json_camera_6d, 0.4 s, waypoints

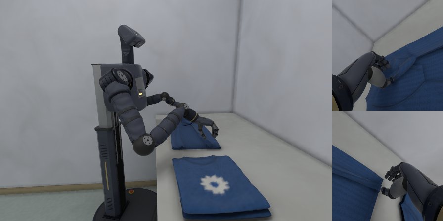R 243 143 986, 28 93 23, 96 -28 -3, 30, tips 15 24 124, 21 69 125, 4 70 126, -12 70 122, -28 72 109. L 137 39 1455, 25 93 29, -93 31 -20, 30, tips 15 -24 124, 21 -69 125, 4 -69 126, -13 -70 122, -27 -72 109. Base. Camera 447, -2 -97 -23
{"right": {"position": [0.243, 0.143, 0.986], "rotation": [-0.040, -0.231, 0.972, 0.959, -0.282, -0.027], "gripper": 0.030, "thumb": [0.015, 0.024, 0.124], "index": [0.021, 0.069, 0.125], "middle": [0.004, 0.070, 0.126], "ring": [-0.012, 0.070, 0.122], "little": [-0.028, 0.072, 0.109]}, "left": {"position": [0.137, 0.039, 1.455], "rotation": [0.270, 0.220, -0.937, -0.931, 0.307, -0.196], "gripper": 0.030, "thumb": [0.015, -0.024, 0.124], "index": [0.021, -0.069, 0.125], "middle": [0.004, -0.069, 0.126], "ring": [-0.013, -0.070, 0.122], "little": [-0.027, -0.072, 0.109]}, "base": [0.000, 0.000, 0.000]}

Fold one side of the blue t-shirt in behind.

{"right": {"position": [0.242, 0.055, 0.965], "rotation": [-0.041, -0.231, 0.972, 0.959, -0.283, -0.027], "gripper": 0.031, "thumb": [0.015, 0.023, 0.125], "index": [0.021, 0.070, 0.125], "middle": [0.004, 0.070, 0.125], "ring": [-0.012, 0.070, 0.122], "little": [-0.028, 0.071, 0.109]}, "left": {"position": [0.135, -0.048, 1.435], "rotation": [0.271, 0.224, -0.936, -0.933, 0.302, -0.197], "gripper": 0.031, "thumb": [0.015, -0.024, 0.124], "index": [0.021, -0.070, 0.125], "middle": [0.004, -0.070, 0.125], "ring": [-0.012, -0.070, 0.121], "little": [-0.027, -0.072, 0.109]}, "base": [0.000, 0.000, 0.000]}
